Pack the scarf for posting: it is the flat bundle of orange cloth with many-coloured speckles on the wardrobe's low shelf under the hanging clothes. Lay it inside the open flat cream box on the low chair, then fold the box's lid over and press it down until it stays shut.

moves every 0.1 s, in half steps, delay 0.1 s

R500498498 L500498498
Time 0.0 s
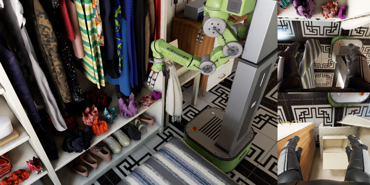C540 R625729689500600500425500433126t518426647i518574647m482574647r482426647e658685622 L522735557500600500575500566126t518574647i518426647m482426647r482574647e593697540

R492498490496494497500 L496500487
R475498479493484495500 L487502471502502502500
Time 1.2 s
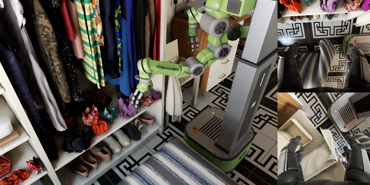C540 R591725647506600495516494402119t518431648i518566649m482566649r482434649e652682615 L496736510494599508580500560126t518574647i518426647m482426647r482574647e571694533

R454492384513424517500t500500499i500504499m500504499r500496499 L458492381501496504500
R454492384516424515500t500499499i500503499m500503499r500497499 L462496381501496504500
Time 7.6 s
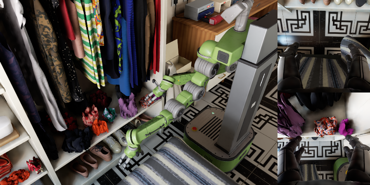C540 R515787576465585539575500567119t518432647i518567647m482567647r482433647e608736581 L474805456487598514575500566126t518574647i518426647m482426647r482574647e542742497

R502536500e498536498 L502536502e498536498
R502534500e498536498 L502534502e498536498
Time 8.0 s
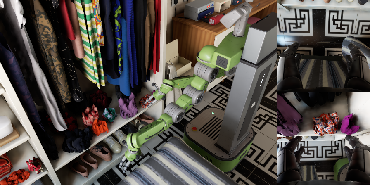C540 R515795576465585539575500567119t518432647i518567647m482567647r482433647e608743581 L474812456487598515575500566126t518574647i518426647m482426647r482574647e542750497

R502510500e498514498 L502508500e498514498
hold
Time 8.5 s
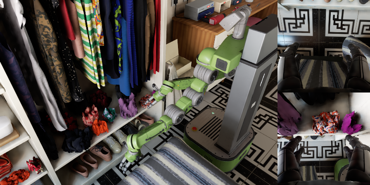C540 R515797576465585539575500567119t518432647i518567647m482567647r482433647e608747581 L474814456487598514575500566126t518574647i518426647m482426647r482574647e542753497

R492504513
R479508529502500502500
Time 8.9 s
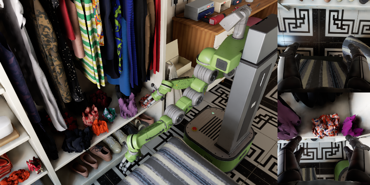C540 R512798579465585540575500566119t518432647i518567647m482567647r482433647e606747582 L474814456487598514575500566126t518574647i518426647m482426647r482574647e542753497

R456524553
R461528548502500502500
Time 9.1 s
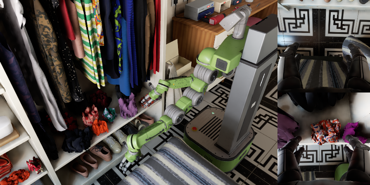C540 R507800585465584540575500566119t518432647i518567647m482567647r482433647e603746584 L474814456487598514575500566126t518574647i518426647m482426647r482574647e542753497

R469532539
R474534532
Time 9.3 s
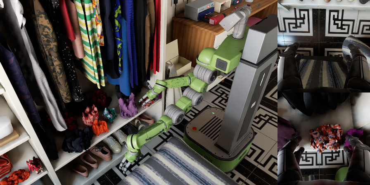C540 R503804590465584541575499566119t518432647i518567647m482567647r482433647e600745585 L474814456487598514575500566126t518574647i518426647m482426647r482574647e542753497

R479532525
R484528520
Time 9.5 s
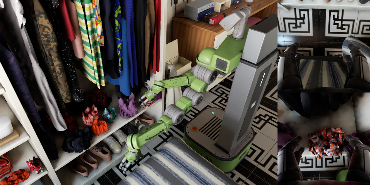C540 R500807593465584541575499566119t518432647i518567647m482567647r482433647e597744587 L474814456487598514575500566126t518574647i518426647m482426647r482574647e542753497

R492516511
R500504502
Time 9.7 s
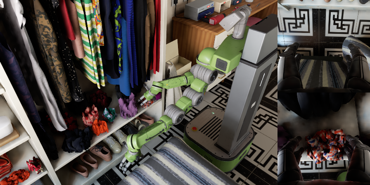C540 R498810595465584541575499566119t518432647i518567647m482567647r482433647e595744587 L474814456487598514575500566126t518574647i518426647m482426647r482574647e542753497

hold
R502498498500500502500
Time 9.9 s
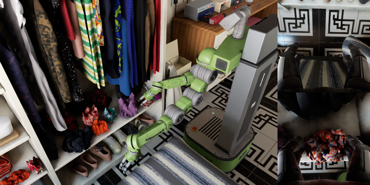C540 R498810595464584541575500566119t518432647i518567647m482568647r482433647e594744588 L474814456487598514575500566126t518574647i518426647m482426647r482574647e542753497

R502498500
hold
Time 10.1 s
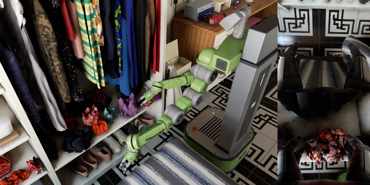C540 R498810595464584541575500566119t518432647i518567647m482568647r482433647e595744588 L474814456487598514575500566126t518574647i518426647m482426647r482574647e542753497

Rt500503500i500498500m500497500r500502500
Rt500506500i500495500m500495500r500505500
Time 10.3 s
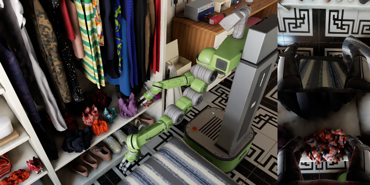C540 R498810595464584541575500566119t518432647i518567647m482567647r482433647e595744588 L474814456487598514575500566126t518574647i518426647m482426647r482574647e542753497

R502498500500498500500m500495500
Ri500496500m500495500r500504500
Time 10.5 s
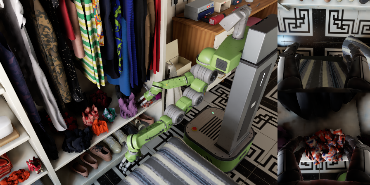C540 R498810595464584541575500566111t518437647i518564647m482564647r482436647e595744588 L474814456487598514575500566126t518574647i518426647m482426647r482574647e542753497

Ri500501500m500501500r500499500
Rt500503501i500491502m500491502r500510502
Rt500516502i500472502m500471502r500529502
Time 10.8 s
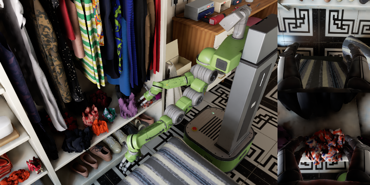C540 R498811595464584541574500567110t518438647i518563647m482563646r482436646e595744588 L474814456487598514575500566126t518574647i518426647m482426647r482574647e542753497

Rt500529501i500453498m500453498r500547498
Rt500532500i500451496m500450496r500551496
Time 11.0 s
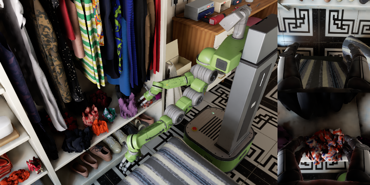C540 R498810595464584541574500567106t518439647i518561647m482561647r482438647e595744588 L474814456487598514575500566126t518574647i518426647m482426647r482574647e542753497

Rr500550495
Rr500549495
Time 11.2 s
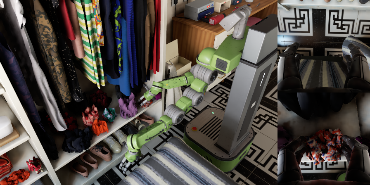C540 R498810595464584541574500567097t518443648i518556648m482556648r482441647e595744588 L474814456487598514575500566126t518574647i518426647m482426647r482574647e542753497

Rt500526499m500458495
hold
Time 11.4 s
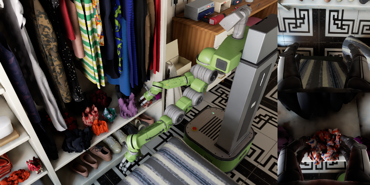C540 R498810595464584541574500567088t518448649i518552649m482551649r482446648e595744588 L474814456487598514575500566126t518574647i518426647m482426647r482574647e542753497

hold
Rm500466495
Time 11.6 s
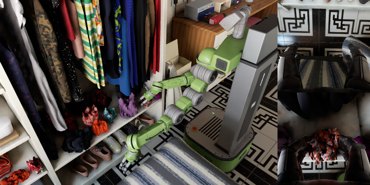C540 R498810595464584541574500567080t518452649i518548649m482546649r482450648e595744588 L474814456487598514575500566126t518574647i518426647m482426647r482574647e542753497

hold
Rm500471495
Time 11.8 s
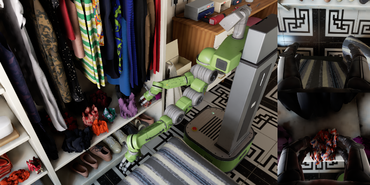C540 R498810595464584541574500567073t517455649i518544649m482542649r482453649e595744588 L474814456487598514575500566126t518574647i518426647m482426647r482574647e542753497

R504496499t501513499i500472495m500475496r500532495
R505486497t501508499i500478496m500481497r500527496
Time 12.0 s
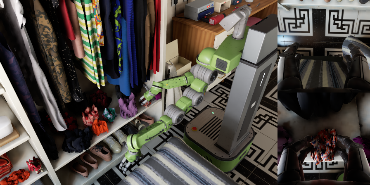C540 R498810595464584541574500567067t517458649i518541649m482539649r482456649e595744588 L474814456487598514575500566126t518574647i518426647m482426647r482574647e542753497

R505472497t501505500i500482497m500486498r500523497
R505466497t501502500i500486498m500490499r500519498
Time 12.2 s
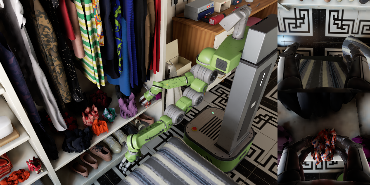C540 R498810595464584541574500567063t518460648i518539649m482537649r482458649e595744588 L474814456487598514575500566126t518574647i518426647m482426647r482574647e542753497

R507470497t501501501i500488499m500492500r500517499
R505480497t501500501i499490499m499494500r499515499
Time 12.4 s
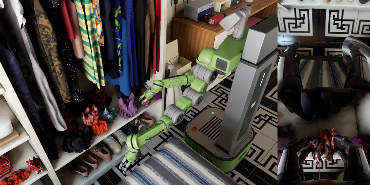C540 R498806594463584540574500567063t518460649i518538649m482536649r482458649e596744588 L474814456487598514575500566126t518574647i518426647m482426647r482574647e542753497

Ri499491499
R502496500i499492499m499495499r499514499
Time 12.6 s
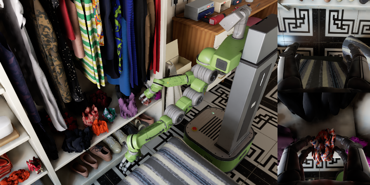C540 R499804594463584540574500567063t519459649i518538649m482537649r482458649e596744588 L474814456487598514575500566126t518574647i518426647m482426647r482574647e542753497

Rt500500499r499513499
Ri500493499
hold
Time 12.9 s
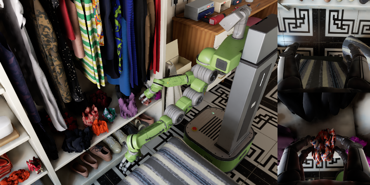C540 R499804594464584541574500567064t519459649i518539649m482537649r482458649e596744588 L474814456487598514575500566126t518574647i518426647m482426647r482574647e542753497

R508494489t500499500i500491499m500492499r500512499
R515492472498502500500
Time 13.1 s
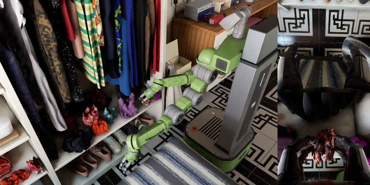C540 R499804594464584541574500567065t519459649i518539649m482538649r482458649e596744588 L474814456487598514575500566126t518574647i518426647m482426647r482574647e542753497

R532488449496502497500
R551484432495500495500
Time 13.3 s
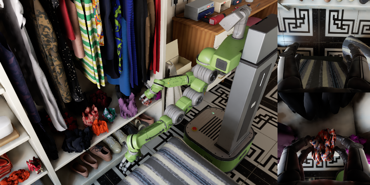C540 R500803591464584540575500566066t519458649i518539649m482538649r482457649e597744586 L474814456487598514575500566126t518574647i518426647m482426647r482574647e542753497

R573478434493498493500
R592472450492498490500
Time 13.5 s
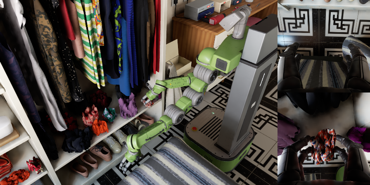C540 R505802584465585539575501566066t519457649i518539649m482538649r482457649e600745584 L474814456487598514575500566126t518574647i518426647m482426647r482574647e542753497

R604466476492500490500
R608464499493500493500
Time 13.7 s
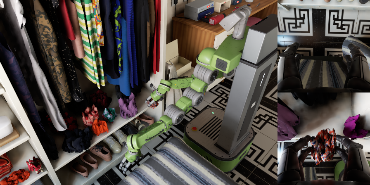C540 R514799579467587536574501567066t519457649i518539649m482538649r482457649e607748583 L474814456487598515575500566126t518574647i518426647m482426647r482574647e542753497

R609462518495500493500
R608462532496500491500
